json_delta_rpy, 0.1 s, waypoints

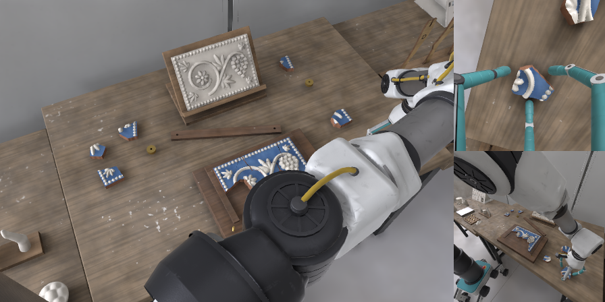R 97 -836 15, 0 0 -100, 91 -41 0, 71, tips 0 -42 200, 37 21 199, -36 21 199. Base. Camera -50 -49 997, 40 -37 -84, -68 -74 0

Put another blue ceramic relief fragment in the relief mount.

{"arm": {"position": {"x": -0.1, "y": -0.6, "z": -0.1}, "rotation": {"roll": 0.0, "pitch": 0.1, "yaw": -0.5}, "grip": 0.38, "thumb": {"thumb_x": 0.0, "thumb_y": 4.0, "thumb_z": 0.0}, "index": {"index_x": -3.0, "index_y": -1.5, "index_z": 0.0}, "middle": {"middle_x": 3.0, "middle_y": -1.5, "middle_z": 0.0}}, "base": {"forward": 0.1, "left": 0.2, "turn_left": 0.0}}
